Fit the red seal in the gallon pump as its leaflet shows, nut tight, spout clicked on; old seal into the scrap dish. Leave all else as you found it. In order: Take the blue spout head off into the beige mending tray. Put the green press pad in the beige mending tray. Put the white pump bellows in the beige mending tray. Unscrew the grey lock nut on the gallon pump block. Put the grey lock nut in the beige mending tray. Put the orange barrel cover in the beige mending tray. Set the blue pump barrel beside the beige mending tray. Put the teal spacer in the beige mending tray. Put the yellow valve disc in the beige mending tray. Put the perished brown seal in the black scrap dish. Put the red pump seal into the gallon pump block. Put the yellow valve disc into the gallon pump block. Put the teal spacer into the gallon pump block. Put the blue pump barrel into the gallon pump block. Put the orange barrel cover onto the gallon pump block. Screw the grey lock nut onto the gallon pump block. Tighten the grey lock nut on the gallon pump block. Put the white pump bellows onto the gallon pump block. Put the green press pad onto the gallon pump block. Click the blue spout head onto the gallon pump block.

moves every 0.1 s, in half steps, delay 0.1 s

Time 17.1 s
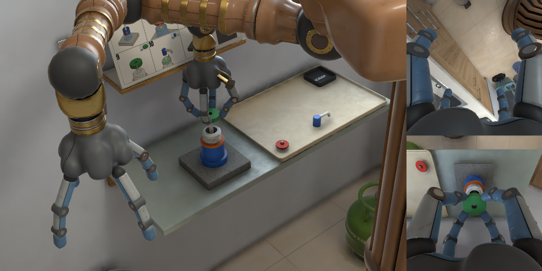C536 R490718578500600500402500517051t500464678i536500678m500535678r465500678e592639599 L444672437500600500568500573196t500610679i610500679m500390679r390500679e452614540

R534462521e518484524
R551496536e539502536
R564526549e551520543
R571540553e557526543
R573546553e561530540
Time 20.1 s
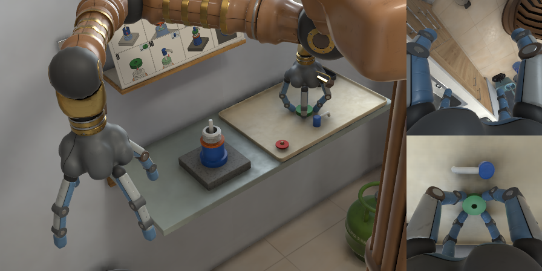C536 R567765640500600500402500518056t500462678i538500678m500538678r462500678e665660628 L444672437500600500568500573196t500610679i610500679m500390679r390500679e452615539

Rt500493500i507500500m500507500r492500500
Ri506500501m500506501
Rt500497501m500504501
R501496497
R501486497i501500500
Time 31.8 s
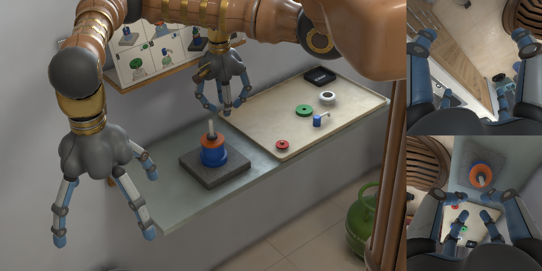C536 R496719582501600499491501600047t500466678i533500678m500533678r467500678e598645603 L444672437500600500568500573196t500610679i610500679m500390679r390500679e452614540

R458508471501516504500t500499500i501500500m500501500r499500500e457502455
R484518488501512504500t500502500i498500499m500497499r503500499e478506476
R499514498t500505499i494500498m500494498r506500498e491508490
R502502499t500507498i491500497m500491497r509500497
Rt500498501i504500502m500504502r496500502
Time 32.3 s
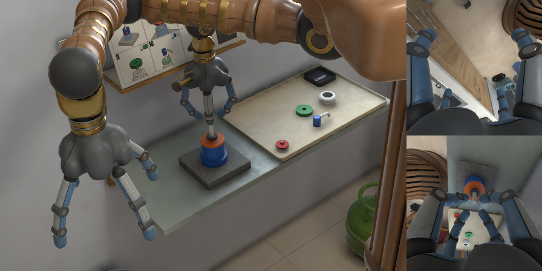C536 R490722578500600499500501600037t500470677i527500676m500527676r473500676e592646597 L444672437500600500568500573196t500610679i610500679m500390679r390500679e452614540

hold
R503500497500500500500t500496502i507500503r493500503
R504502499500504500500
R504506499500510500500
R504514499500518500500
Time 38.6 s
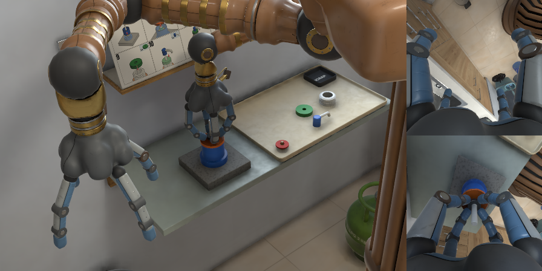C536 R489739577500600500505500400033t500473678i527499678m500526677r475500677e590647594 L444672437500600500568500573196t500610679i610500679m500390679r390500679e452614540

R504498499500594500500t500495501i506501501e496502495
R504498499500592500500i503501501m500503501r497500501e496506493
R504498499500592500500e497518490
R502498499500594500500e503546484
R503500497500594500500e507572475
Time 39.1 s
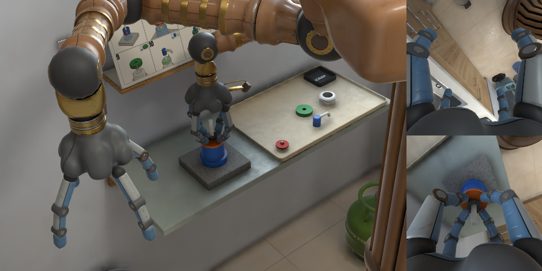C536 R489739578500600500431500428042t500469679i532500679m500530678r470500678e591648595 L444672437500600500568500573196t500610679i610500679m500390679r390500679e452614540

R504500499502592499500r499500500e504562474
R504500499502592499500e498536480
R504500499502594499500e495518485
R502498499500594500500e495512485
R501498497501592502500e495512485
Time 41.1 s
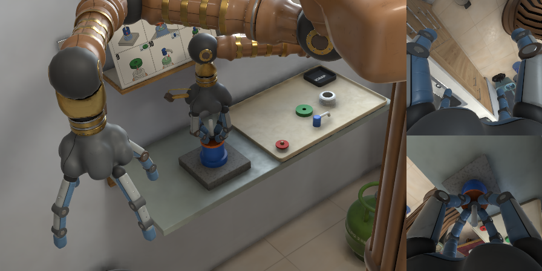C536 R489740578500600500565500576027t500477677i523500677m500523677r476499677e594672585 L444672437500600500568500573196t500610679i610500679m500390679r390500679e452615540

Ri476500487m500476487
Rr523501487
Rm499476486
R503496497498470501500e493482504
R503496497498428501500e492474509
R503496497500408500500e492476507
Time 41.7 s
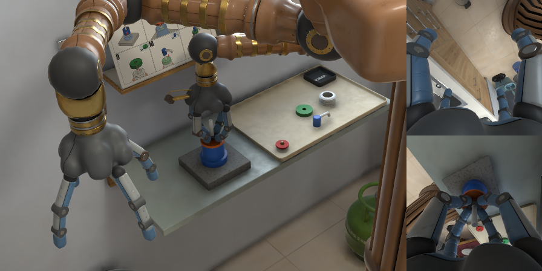C536 R490740578500600500543500590025t500478677i522502677m499523678r477498677e594669586 L444672438500600500568500573196t500610679i610500679m500390679r390500679e452614540

R503496497500406500500e491478505
R504496499500406500500i477496487m504476486r523504487e491480505
R504494499500406500500e492482502
R504494499500408500500r523506487e492482502
R502496499498408501500e490480501
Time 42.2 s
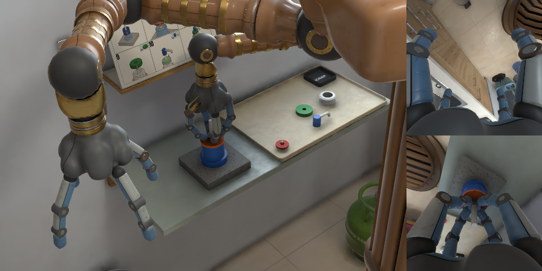C536 R490740578500600500463500593025t500479677i522503677m498523678r478498677e594666589 L444672437500600500568500573196t500610679i610500679m500390679r390500679e452614540

R501496497498406501500e490482501
R501496497500406500500e489482499
R501496497500408500500i478495487m505476486r523506487e489484499
R501496497500408500500e491484499
R501496497500406500500e491484497
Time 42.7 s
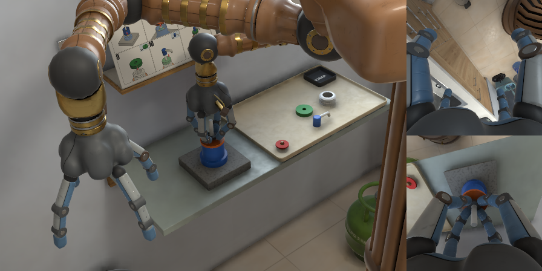C536 R489740578500600500402500520025t500478677i522501677m499522677r478500677e593661591 L444672437500600500568500573196t500610679i610500679m500390679r390500679e452615540

R503496497500406500500e491484497
R503496497500408500500e491486497
R503496497500408500500e491486497
R503496497500406500500e491486497
R503496497500406500500e492488496
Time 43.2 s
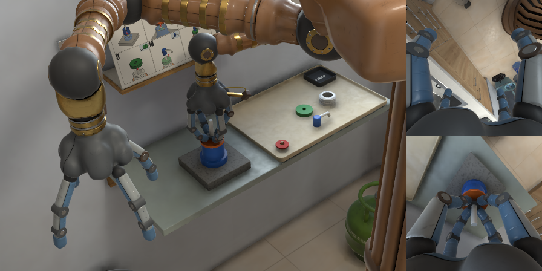C536 R489740578501600500424501435025t500478677i522501677m499522677r478500677e593657592 L444672437500600500568500573196t500610679i610500679m500390679r390500679e452614540

R503496497500408500500e492488496
R503496497500408500500m505477486r522503487e492488496
R503496497500406500500e492488496
R503496497500406500500e492490496
R503496497500410500500t500512493i480498489m503481489r518503490e492490494
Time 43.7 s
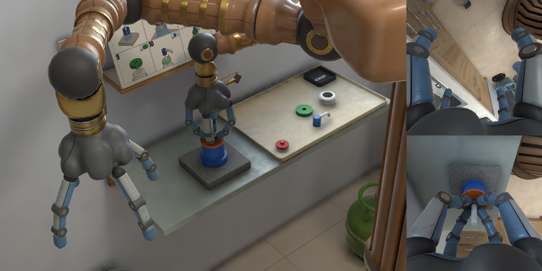C536 R489740578500600501505501400024t500478677i522500677m500522677r478500677e592654593 L444672437500600500568500573196t500610679i610500679m500390679r390500679e452615540

R502496499498436501500t500505497i491499496m501492496r508501496e492492494
R502496499498470501500t500499500i501500500m499500500r499500500
Rm500501500
Rt500499500i501500500m500501500r498500500
R503498497501532502500t500498500i501500500m500502500r498500500e496514489
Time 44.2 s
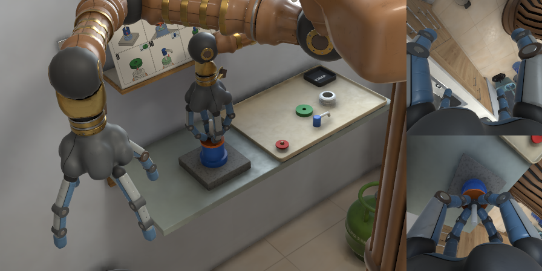C536 R489739578500600500535500406029t500475678i525501678m500524678r476500677e592653594 L444672437500600500568500573196t500610679i610500679m500390679r390500679e452615540

R503500497500572500500t500496499i503500499m500503499r496500499e498520486
R504500499500590500500t500497500i503500499m500503499r497500500
R504500499502594499500m500503500
R502496499502594499500t500498501i503500501m500503501r497500501
R503498497500592500500t500498501m500503501r497500501e495508489
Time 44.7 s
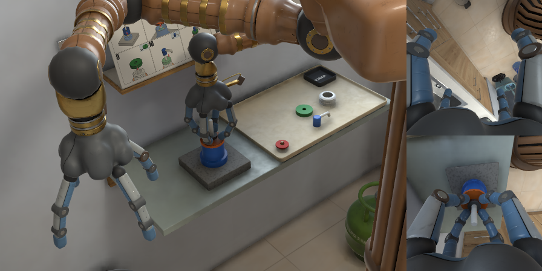C536 R489739578500600500456500410037t500471678i528500677m500528677r472500677e593658592 L444672437500600500568500573196t500610679i610500679m500390679r390500679e452614540

R503500497500592500500t500498501i502500501m500503501r497500501e495506491
R502498499500594500500i502500501r498500501e495508489
R504498499500594500500e494510487
R504498499500592500500r499500501
R503498497500592500500t500499500
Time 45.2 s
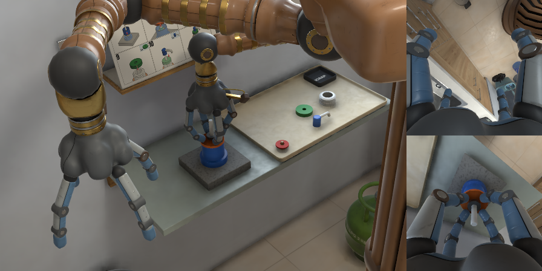C536 R489740578500600500402500480041t500470679i531500679m500530678r469500679e593661591 L444672437500600500568500573196t500610679i610500679m500390679r390500679e452614540

R503500497500592500500
R501498497502592499500e494508487
R504498499502594499500e495506489
R502498499501594502500e496510487
R502498499501592502500e496512487
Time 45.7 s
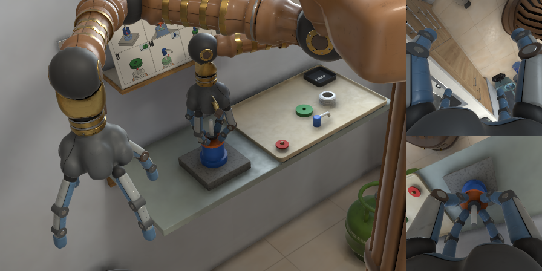C536 R489740578500600500424500565042t500469679i531500679m500530678r469500679e594665589 L444672437500600500568500573196t500610679i610500679m500390679r390500679e452614540

R504498499500592500500e493512485
R503498497500592500500e495512485
R503498497500594500500e495512485
R503498497500596500500e495512483
R504498499502596499500e495512483
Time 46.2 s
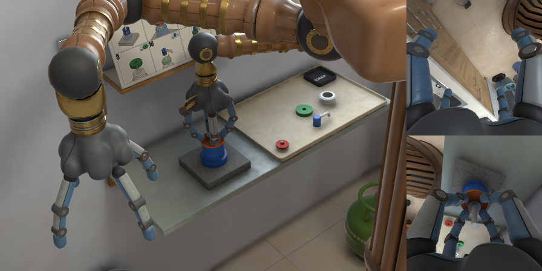C536 R490740578500600499505501600042t500469679i531500679m500530678r469500679e594669586 L444672437500600500568500573196t500610679i610500679m500390679r390500679e452614540

R503498497502596499500e495512483
R501498497501590502500t500502500i497500500m500498501r503500500e495512483
R502500499501560502500t500508500i492500500m500493501r509500500e494506487
R504500499500526500500t500504500i498500499m500498499r502500499
Rt500505498i491500496m500492496r509500496
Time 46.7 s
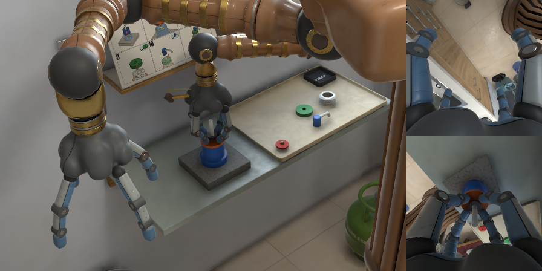C536 R490740577500600499565501576032t500474679i526500679m500526679r474500679e594672584 L444672437500600500568500573196t500610679i610500679m500390679r390500679e452614540

Rt500511495i483500492m500483492r517500492
Rt500516491i475500487m500475487r525500487
Rt500513493i479500489m500479489r521500489
R501496497500492500500t500509496i483500492m500484492r516500492
R501496497500458500500e492480507
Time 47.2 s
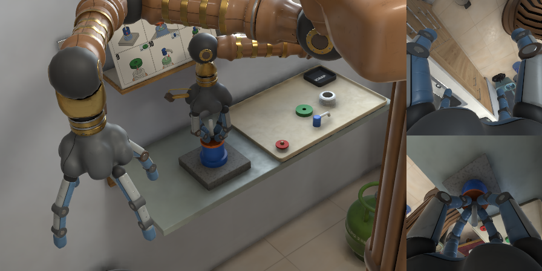C536 R490740578500600499563500578026t500478677i523500677m501523677r478501677e594672584 L444672437500600500568500573196t500610679i610500679m500390679r390500679e452614540

R501496497501420502500t500511495i481501490m499482491r518499491e493474513
R503498497501404502500t500512493i478501488m499479488r521499488e494478508
R501498497500402500500t500514492i476501486m499477486r523499486e491478505
R501498497500404500500e491480505
R502496499500406500500e492482502
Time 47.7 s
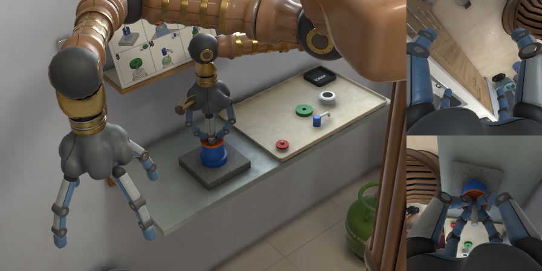C536 R490740578500600500482500598025t500478677i522500677m500523677r478501677e594667588 L444672437500600500568500573196t500610679i610500679m500390679r390500679e452615540

R502496499500406500500m500477487e492480502
R501496497500406500500e490480503
R501496497498406501500e490482501
R501496497498408501500e492482500
R501496497500408500500e489482499
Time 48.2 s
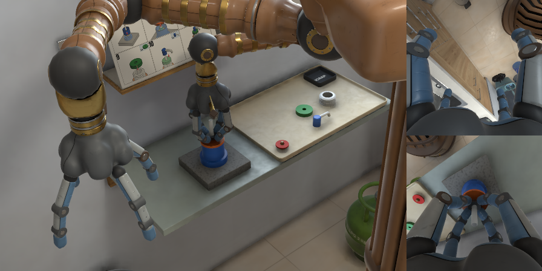C536 R490740578500600500412500547025t500478677i522500677m500522677r478500677e594663590 L444672438500600500569500573196t500610679i610500679m500390679r390500679e452614540

R501496497500406500500e489484499
R501496497500406500500e491484499
R501496497500408500500e491484497
R503496497500408500500e491484497
R503496497500406500500e491486499
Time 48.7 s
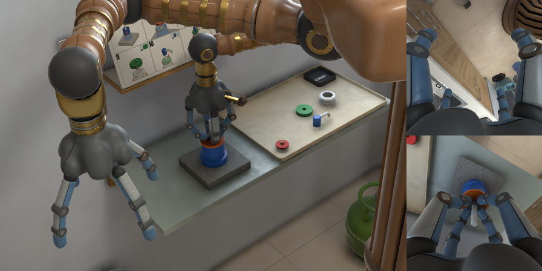C536 R489740578500600500409500459025t500478677i522500677m500522677r478500677e593659592 L444672437500600500568500573196t500610679i610500679m500390679r390500679e452614540

R503496497500406500500e491486497
R503496497500406500500e491488497
R503496497500406500500e491488497
R503496497500408500500e491488497
R501496497500408500500e492488494
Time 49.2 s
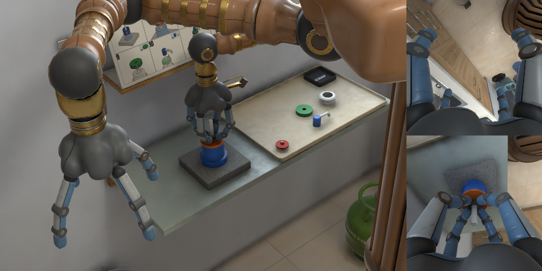C536 R489740578500600501476501403025t500478677i522500677m500522677r478500677e592656593 L444672437500600500568500573196t500610679i610500679m500390679r390500679e452615540

R503496497498406501500e492488494
R503496497498418501500t500509496i484502492m499485493r515500492e492490494
R503496497500450500500t500502499i496501498m500496498r504500498
R503496497500480500500t500499500i501500500m500501500r499500500
Ri501500500m500501500r499500500
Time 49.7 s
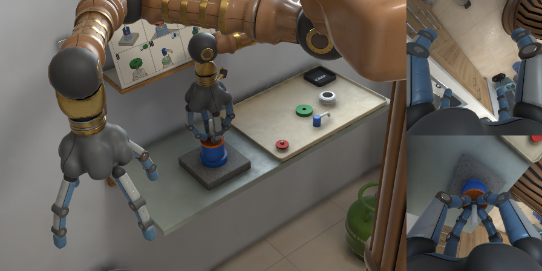C536 R489740578500600500535500406028t500476678i524499678m500523678r477500678e592654593 L444672437500600500568500573196t500610679i610500679m500390679r390500679e452614540

R503498497501512502500t500499499i501500499m500502499r499500499
R503498497501548502500t500498499i502500499m500502499r498500499
R502498499500580500500t500497500i503500500m500503500r496500500
R503500501500592500500i503500500r497500500
R504500499500594500500t500497501i503500501m500503501r496500501
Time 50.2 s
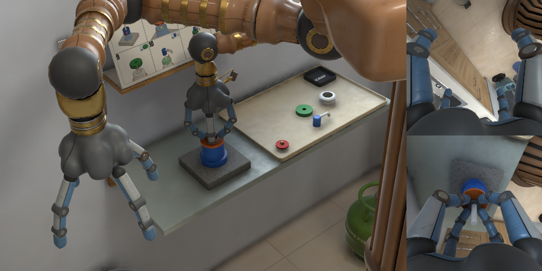C536 R489740578500600500484500401034t500472678i527499678m500526677r473500677e593657593 L444672437500600500568500573196t500610679i610500679m500390679r390500679e452614540

R504498499500594500500i503500501m500504501
R504498499500594500500t500498501r497500501
R501498497500592500500t500498500m500503501e491508486
R501498497500592500500t500498500i501501500r498500501e490506487
R504498499500594500500e492510488
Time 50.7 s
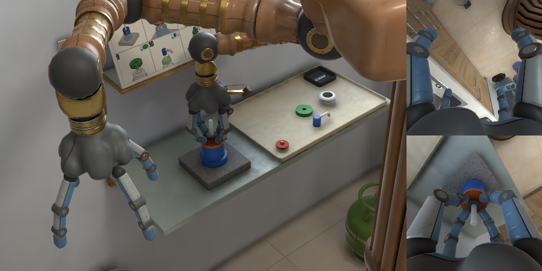C536 R489739578500600500412500452042t500469678i530500679m500531678r470500678e593660591 L444672437500600500568500573196t500610679i610500679m500390679r390500679e452614540

R506500498500594500500i501500500e494512487
R504498499500592500500e493510485
R501498497500592500500e491512486
R503498497500592500500e493512485
R504498499500592500500e493512485
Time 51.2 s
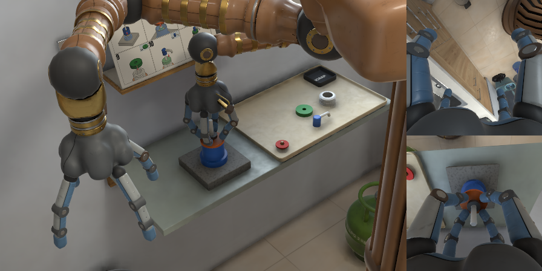C536 R489740578500600499408501540043t500469678i531500679m500531678r469500679e594665589 L444672437500600500568500573196t500610679i610500679m500390679r390500679e452614540

R502498499500594500500e493510485
R504500499502594499500e493514485
R504498499502594499500e495512485
R501496497501596502500e495512485
R503498497501596502500e495512483
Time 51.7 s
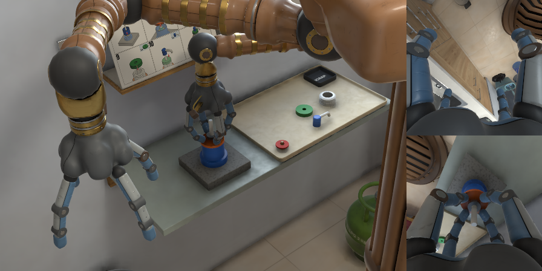C536 R489739578500600500476500597043t500469678i531500679m500531678r469500679e594669587 L444672437500600500568500573196t500610679i610500679m500390679r390500679e452614540

R503500497500596500500e495514483
R502498499500598500500e493512483
R504498499500598500500e493512483
R504498499502576499500t500505500i495500500m500495500r505500500
R503498497502540499500t500510500i489500500m500490500r511500500
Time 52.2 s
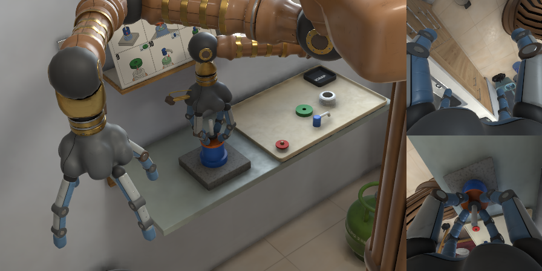C536 R490740578500600499556501583042t500469678i531500679m500531679r469500679e594672584 L444672437500600500568500573196t500610679i610500679m500390679r390500679e452614540

R503498497500514500500t500502500i497500499m500497499r504500499
Rt500507496i488500494m500488494r512500494
Rt500503500i500501500m499500500r504500500
Rt500502502i503500502m500503502r497501502
Rt500499500i496500498m500496498r503501498
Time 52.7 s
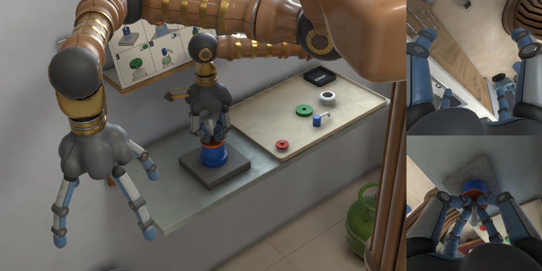C536 R490740577500600499565500576027t500477678i524500678m500524678r477500678e594673583 L444672437500600500568500573196t500610679i610500679m500390679r390500679e452614540

R501500497501478502500t500506495i486500493m500486493r514500492e493486504
R502498499501436502500i487500493m500487493r513500493e493476511
R502496499500410500500t500508496i485500492m500485492r515500492e492476509
R501496497500404500500t500509495i483500491m501483491r517501490e492478507
R501494497500402500500t500510494i481500489m501481489r519502488e492478507
